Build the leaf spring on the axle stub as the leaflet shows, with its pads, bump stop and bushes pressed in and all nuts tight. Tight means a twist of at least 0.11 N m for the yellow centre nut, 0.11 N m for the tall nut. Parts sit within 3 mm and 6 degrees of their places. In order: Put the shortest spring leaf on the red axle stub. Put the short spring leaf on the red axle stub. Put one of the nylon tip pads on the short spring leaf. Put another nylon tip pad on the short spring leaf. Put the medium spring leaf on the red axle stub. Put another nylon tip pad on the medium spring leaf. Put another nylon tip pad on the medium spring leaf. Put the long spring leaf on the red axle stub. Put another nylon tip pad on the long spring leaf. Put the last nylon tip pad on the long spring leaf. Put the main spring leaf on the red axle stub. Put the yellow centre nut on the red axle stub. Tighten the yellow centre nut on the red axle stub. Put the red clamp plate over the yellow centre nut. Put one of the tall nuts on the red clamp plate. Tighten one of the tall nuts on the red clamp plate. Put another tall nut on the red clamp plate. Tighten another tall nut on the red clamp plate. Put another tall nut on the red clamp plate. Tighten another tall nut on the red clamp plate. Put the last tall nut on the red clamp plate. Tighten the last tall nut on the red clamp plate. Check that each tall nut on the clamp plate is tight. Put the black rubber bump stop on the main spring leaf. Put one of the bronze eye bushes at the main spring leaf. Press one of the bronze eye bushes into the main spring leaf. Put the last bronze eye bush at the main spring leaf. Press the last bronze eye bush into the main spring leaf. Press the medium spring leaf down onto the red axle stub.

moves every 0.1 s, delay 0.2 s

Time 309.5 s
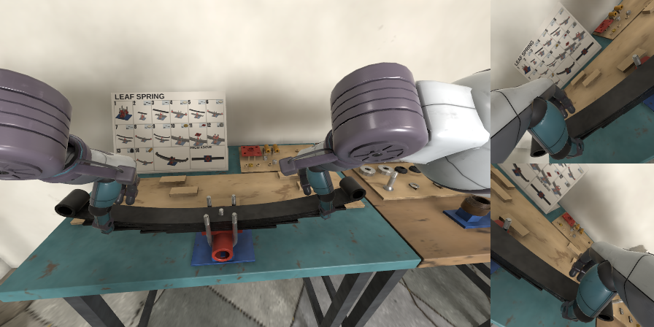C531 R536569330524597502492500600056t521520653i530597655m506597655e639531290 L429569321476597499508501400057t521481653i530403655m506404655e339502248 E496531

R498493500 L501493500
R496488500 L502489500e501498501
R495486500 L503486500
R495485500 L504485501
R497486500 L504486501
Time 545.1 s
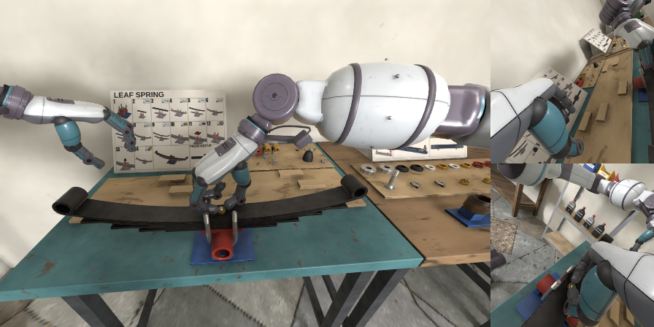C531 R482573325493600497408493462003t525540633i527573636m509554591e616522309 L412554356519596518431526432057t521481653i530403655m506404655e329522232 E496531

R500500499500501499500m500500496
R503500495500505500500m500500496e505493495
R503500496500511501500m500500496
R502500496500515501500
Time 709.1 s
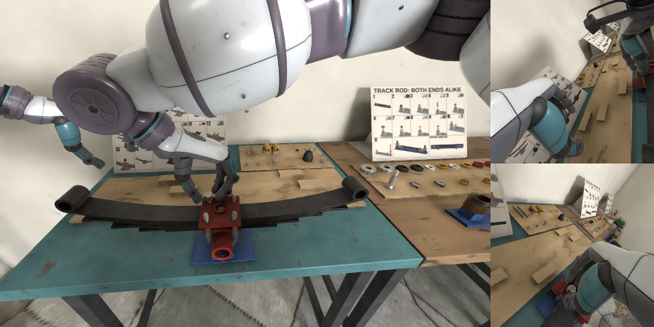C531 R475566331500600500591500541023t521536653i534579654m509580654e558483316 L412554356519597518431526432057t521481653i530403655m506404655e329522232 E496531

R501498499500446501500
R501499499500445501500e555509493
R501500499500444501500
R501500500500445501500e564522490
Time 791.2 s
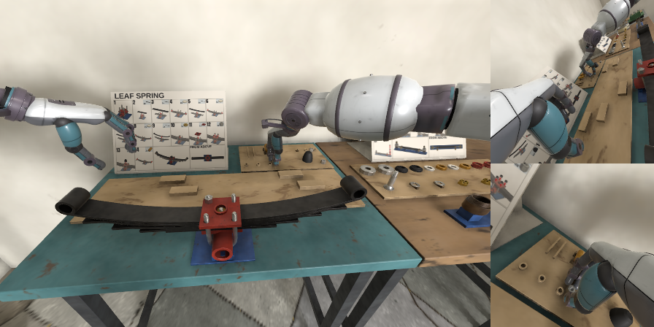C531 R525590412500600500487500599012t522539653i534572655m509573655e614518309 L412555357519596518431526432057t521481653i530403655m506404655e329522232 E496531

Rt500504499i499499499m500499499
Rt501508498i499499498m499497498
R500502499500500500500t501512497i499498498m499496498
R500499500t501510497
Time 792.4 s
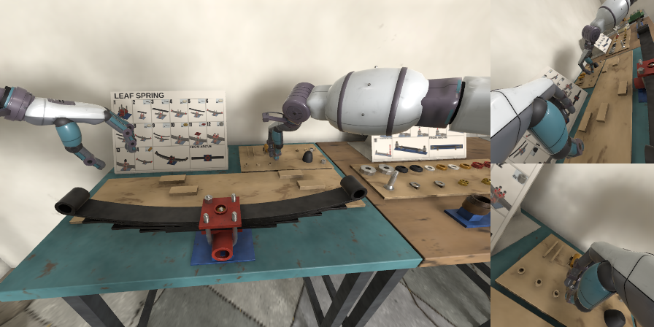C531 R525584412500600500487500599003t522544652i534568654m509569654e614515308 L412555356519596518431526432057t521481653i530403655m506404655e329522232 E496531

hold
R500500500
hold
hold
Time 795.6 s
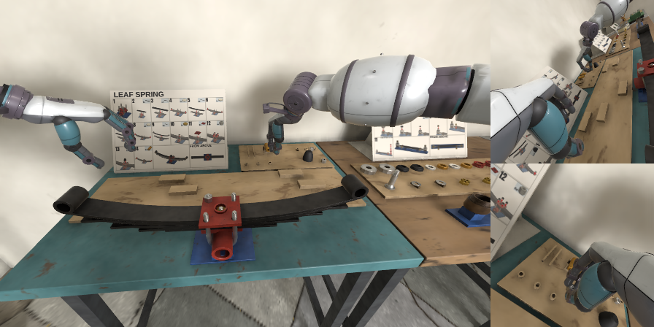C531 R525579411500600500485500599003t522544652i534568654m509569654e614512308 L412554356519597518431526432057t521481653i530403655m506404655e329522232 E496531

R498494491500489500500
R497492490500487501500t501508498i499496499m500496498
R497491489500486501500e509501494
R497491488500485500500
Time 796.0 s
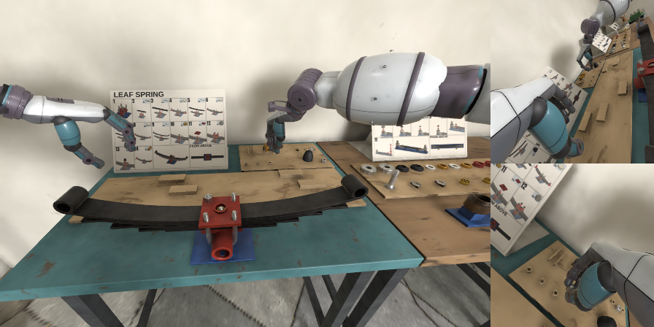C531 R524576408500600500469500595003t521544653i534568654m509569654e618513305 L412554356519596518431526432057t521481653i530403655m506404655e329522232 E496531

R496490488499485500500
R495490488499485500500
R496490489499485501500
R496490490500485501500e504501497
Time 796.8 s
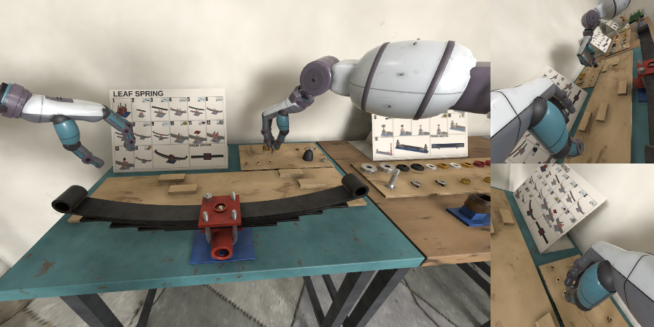C531 R521567399500600501433500574003t522545653i534568654m509569654e622514302 L412553356519597518431526432057t521481653i530403655m506404655e329522232 E496531

R495495487499485500500
R495496486499485500500e500504501
R494496486500485501500
R494495486500485501500
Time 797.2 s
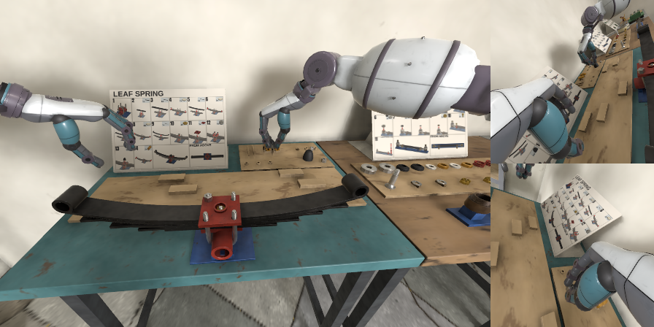C531 R519564393500600500418500557003t522545653i534568654m509569654e623517302 L412553356519597518431526432057t521481653i530403655m506404655e329522232 E496531

R495496486499485500500
R495497486499485500500
R495497486499485500500e497502503
R495496486499485500500
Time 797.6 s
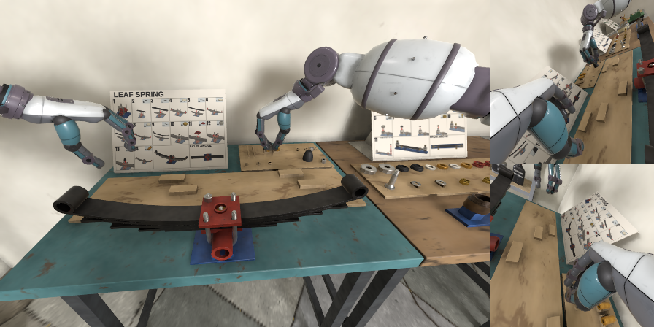C531 R516563386500600501406500535003t522545653i534568654m509569654e623520303 L412554356519597518431526432057t521481653i530403655m506404655e329522232 E496531

R494495486499485500500
R494497487499485500500
R494495488500484500500
R494496487500484499500
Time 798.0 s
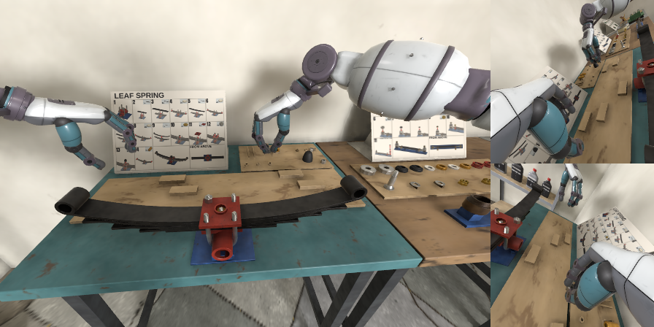C531 R514562381500600500401500516003t522545653i534568654m509569654e622522304 L412555356519597518431526432057t521481653i530403655m506404655e329522232 E496531

R494495486499485499500e492500506
R494495487499485500500
R495496487499485500500
R495496487499485500500e491499506
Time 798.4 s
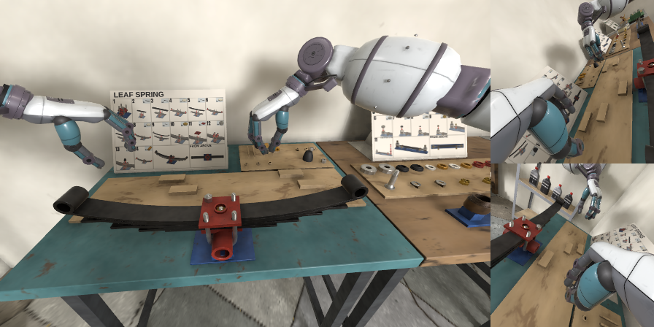C531 R512559375500600500400500494003t522545653i534568654m509569654e619522306 L412554356519597518431526432057t521481653i530403655m506404655e329521232 E496531

R495497487499485500500
R495496487500485500500
R494498487500485499500
R493497487500485499500
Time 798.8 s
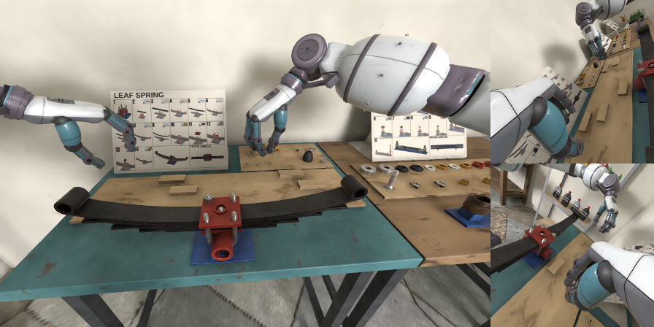C531 R510559370500600500404500472003t522545653i534568654m509569654e616523309 L412555356519597518431526432057t521481653i530403655m506404655e329522232 E496531

R493497486499485500500e489499507
R495498485499485500500
R495498485499484500500
R495498485500484499500
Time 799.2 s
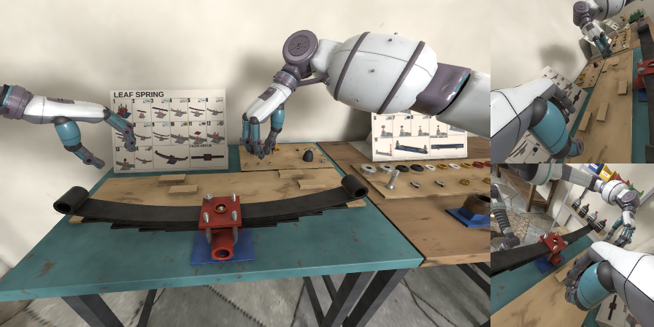C531 R507557364500600500413500451003t522545653i534568654m509569654e612523311 L412554356519597518431526432057t521481653i530403655m506404655e329522232 E496531

R494499484500485499500e490497505
R493498484499485500500
R493498484499485500500
R494500484500485499500
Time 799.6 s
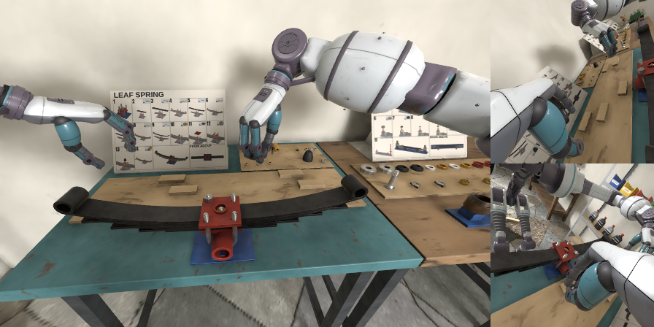C531 R505557358500600500426500433003t522545653i534568654m509569654e608524314 L412555356519597518431526432057t521481653i530403655m506404655e329522232 E496531

R493499485500485499500
R493499486499485500500e488498506
R494499485499485500500
R495499484500485499500
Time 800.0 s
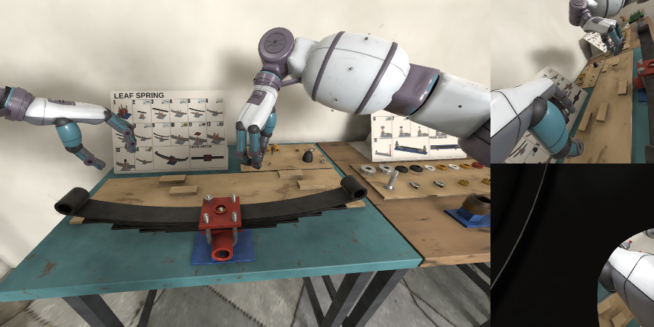C531 R502556351500600500443500418003t522545653i534568654m509569654e604525316 L412555356519597518431526432057t521481653i530403655m506404655e329522232 E496531

R494499484500485499500
R494499485500485500500
R493499485499485500500e488498505
R493498484499484500500
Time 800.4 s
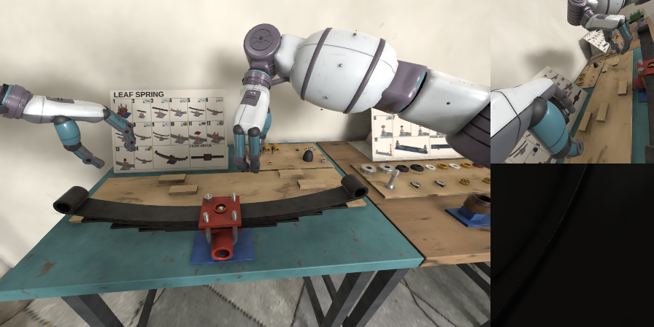C531 R500555344500600500462500407003t522545653i534568654m509569654e599524318 L412554356519597518431526432057t521481653i530403655m506404655e329522232 E496531

R493498484500484499500
R493498484500485499500
R494499484500485500500
R496499484500485500500e490497503
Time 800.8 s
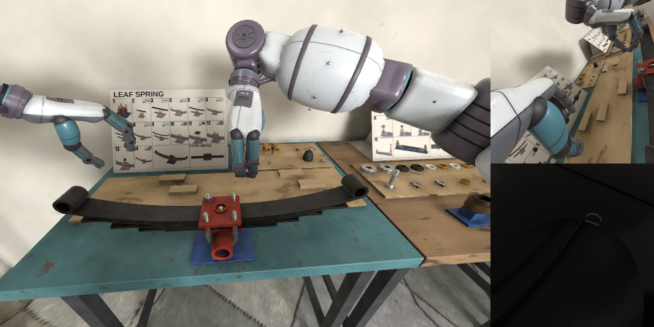C531 R497554338500600500485500401003t522545653i534568654m509569654e594523320 L412554356519597518431526432057t521481653i530403655m506404655e329522232 E496531

R495499484500485500500
R494499482500485499500e489488502
R493503481499485499500e489482501
R492503481499485500500e489478500
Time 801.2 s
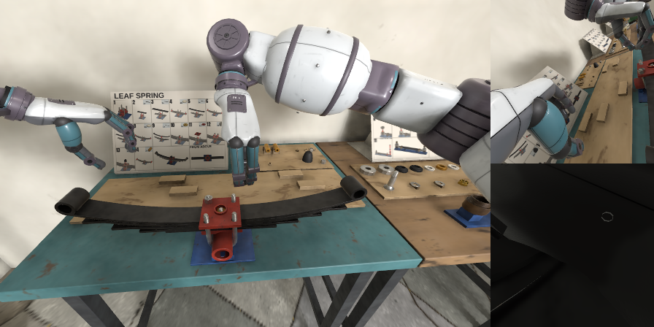C531 R494555331499600501507501400003t522545653i534568654m509569654e590524322 L412555357519597518431526432057t521481653i530403655m506404655e329522232 E496531

R492504482500486500500e490479499
R494504485500488500500
R495504487500490500500e491491501 Le500499499
R496507489499491500500e492491500
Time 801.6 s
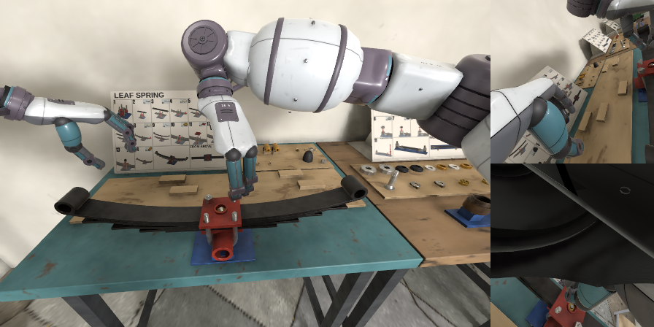C531 R491556323500600501528501404003t522545653i534568654m509569654e585516322 L412555356519597518431526432057t521481653i530403655m506404655e329522232 E496531

R497507493500493500500e494489499
R498507495500495500500
R499506497e498497500
R499507499500498500500
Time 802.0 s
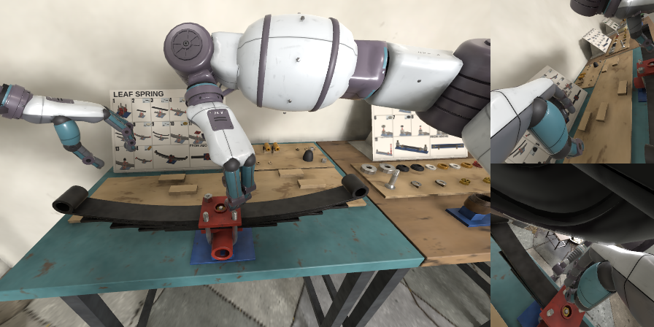C531 R490558319500600500539500408003t522545653i534568654m509569654e582511322 L412554356519596518431526432057t521481653i530403655m506404655e329522232 E496531

R499504500500499500500
hold
R500500500
hold
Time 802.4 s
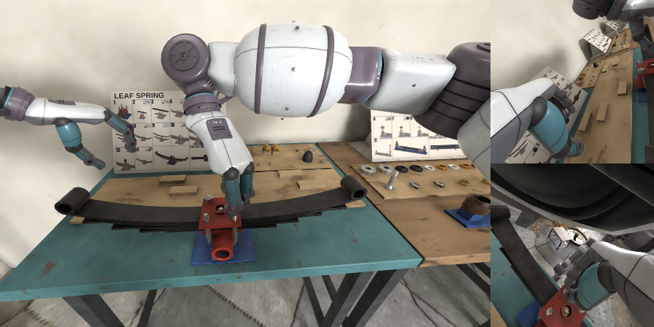C531 R489561319500600500541500409003t522545653i534568654m509569654e581512323 L412555356519597518431526432057t521481653i530403655m506404655e329522232 E496531

hold
R501501500497500501500
R501502501495500501500
R502503501494500502500
R501503499494500502500
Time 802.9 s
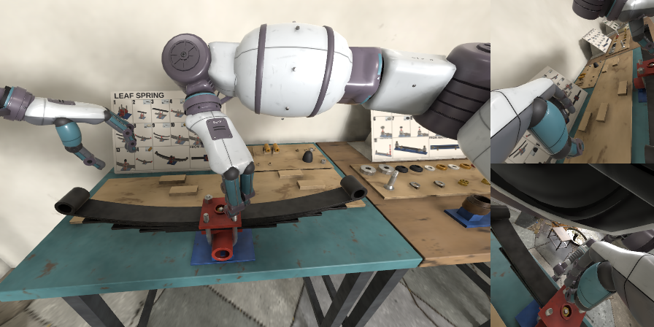C531 R490561319500600499541499409003t522545653i534568654m509569654e582512323 L412555356519596518431526432057t521481653i530403655m506404655e329522232 E496531

R501502499
hold
R500500500
hold
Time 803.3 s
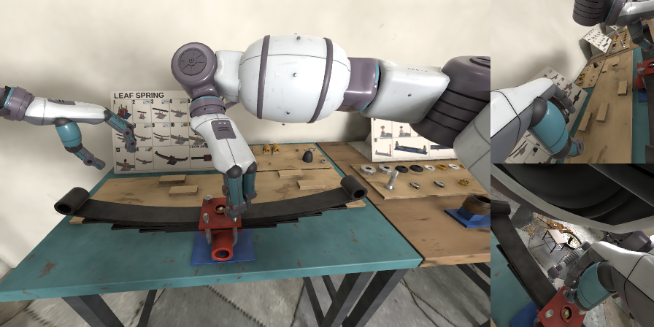C531 R490562318497600491541493409003t522545653i534568654m509569654e582516323 L412555356519597518431526432057t521481653i530403655m506404655e329522232 E496531

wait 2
R499501501
R499502501
R500503500
R500503500e500499500
R500503501
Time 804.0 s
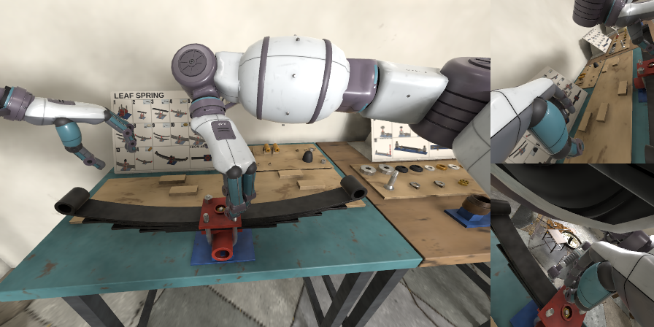C531 R490563318498600491541493409003t522545653i534568654m509569654e582516324 L412555356519597518431526432057t521481653i530403655m506404655e329522232 E496531

R500502501
hold
hold
hold
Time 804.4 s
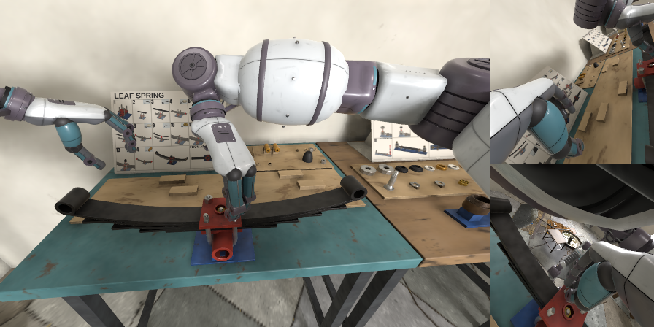C531 R490564319497600491541493409003t522545653i534568654m509569654e582516324 L412555356519597518431526432057t521481653i530403655m506404655e329522232 E496531

R501502500
R501504500
R501504500
R500504500t500506498m500497499
R500504500
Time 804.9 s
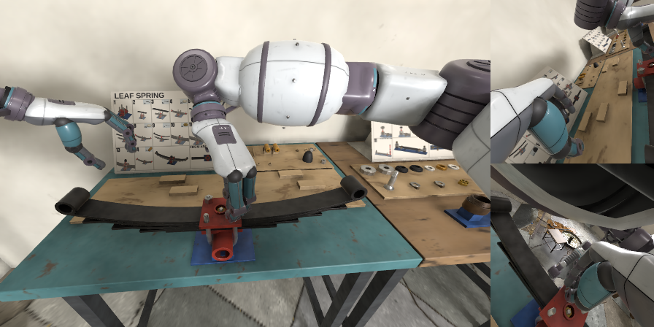C531 R490565319497600491541493409003t522545653i534568654m509568654e583517324 L412555356519596518431526432057t521481653i530403655m506404655e329522232 E496531

R501503500t500504499i499497499
R501502500t501505499
Rt501506498i499496499
Rt501508498m500496499
hold
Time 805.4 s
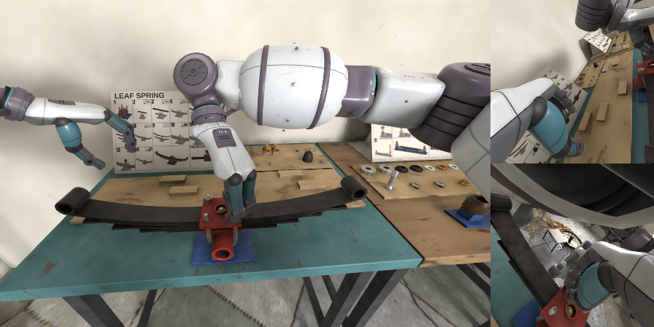C531 R490566318497600491541493409003t522544653i534567654m509568654e583518324 L412555356519596518431526432057t521481653i530403655m506404655e329522232 E496531

R501502501500503500500t501510497i499495498m499495498
R502502501500519500500t502515495i498493497m499493496e518497494
R503502500500536500500t502516495i498492497m499492496 Le500504501
R503501500500544500500t502516495e544497483
R503501499499546501500e548497479
R503501499500547501500
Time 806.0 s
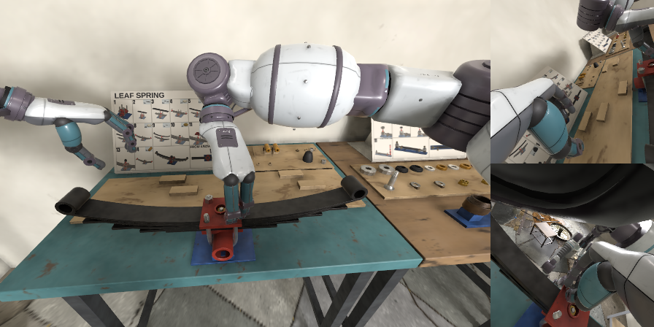C531 R490566318496600493516493402002t521545652i534567654m508568654e590517321 L412555356519596519431526432057t521481653i530403655m506404655e329522232 E496531

R503501499500547501500e551497472
R502501498500546501500e548491469
R502501497500546501500
R501501497500547501500e541484465
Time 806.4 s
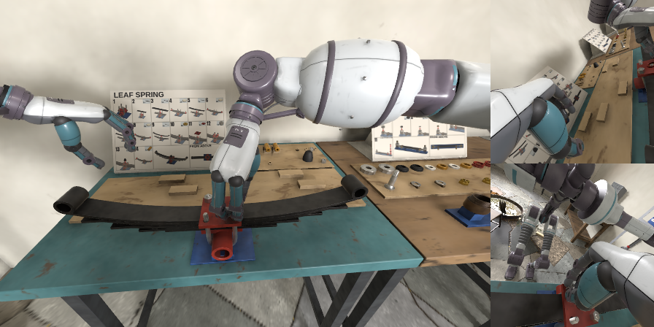C531 R491566318492600497452494413001t521546652i534567654m508568654e609514312 L412554356519596519431526432057t521481653i530403655m506404655e329522232 E496531

R501501497499546500500
R500501497499543500500e524469468
R500501497499539500500
R500500497500535500500e507460473
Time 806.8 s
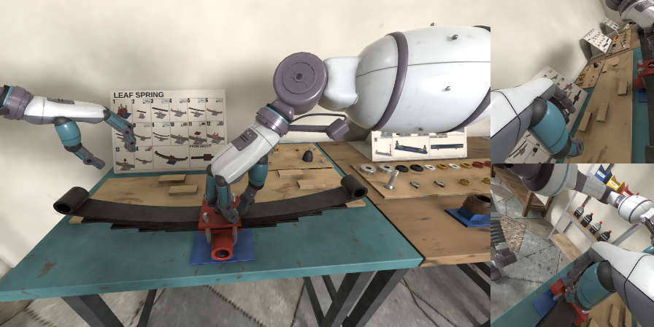C531 R491566318493600503408495462001t521546652i534567654m508568654e624507298 L412554356519596518431526432057t521481653i530403655m506404655e328522232 E496531

R499500498500531500500
R499500498500528500500
R499500498499527500500e495477490
R498501499499528500500e496493500
